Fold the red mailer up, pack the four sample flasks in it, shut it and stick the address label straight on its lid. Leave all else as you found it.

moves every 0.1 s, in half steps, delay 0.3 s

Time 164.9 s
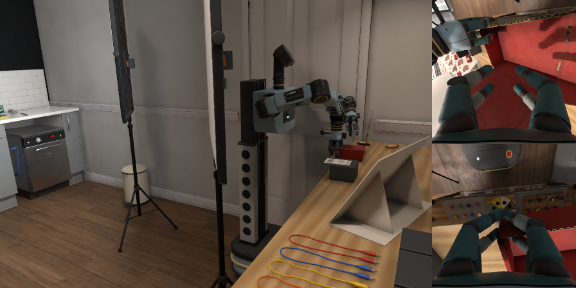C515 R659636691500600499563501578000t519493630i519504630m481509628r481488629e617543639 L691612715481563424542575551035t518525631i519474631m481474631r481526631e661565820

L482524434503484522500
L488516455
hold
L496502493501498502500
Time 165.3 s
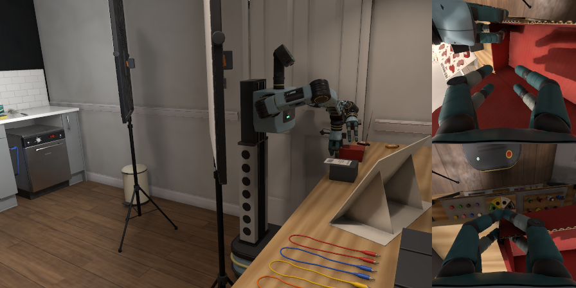C515 R659636691500600499563501578000t519493630i519504630m481509628r481488629e617543639 L688617704479561424525579556035t518525631i519474631m481474631r481526631e665577815

hold
hold
L498498501
hold
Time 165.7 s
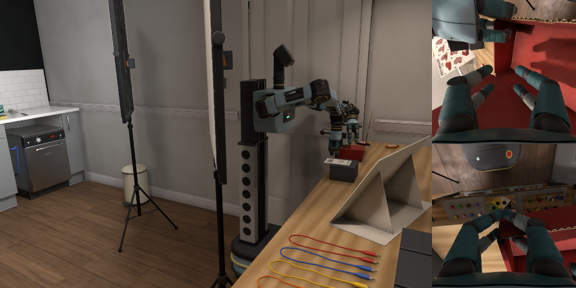C515 R659636691500600499563501578000t519493630i519504630m481509628r481488629e617543639 L687618700479561423520579558035t518525631i519474631m481474631r481526631e667582811

L497500497
L498504486500498500500
L496508474501498502500
L495512464499496504500
L492514459499496504500
L490518455499494504500
L488522455
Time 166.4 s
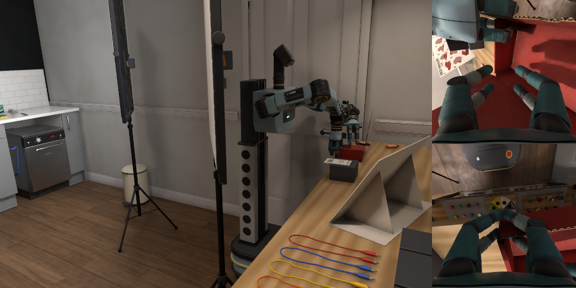C515 R659636691500600499563501578000t519493630i519504630m481509628r481488629e617543639 L687619698479561423519579558035t518525631i519474631m481474631r481526631e667584810

L485524459501496502500
L484526463501498502500
L484526469
L487522477
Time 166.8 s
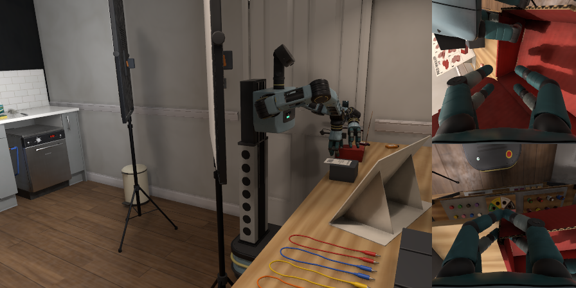C515 R659636691500600499563501578000t519493630i519504630m481509628r481488629e617543639 L686623690480560423515580558035t518525631i519474631m481474631r481526631e670591803

L490512486
L494506494
hold
L498500499
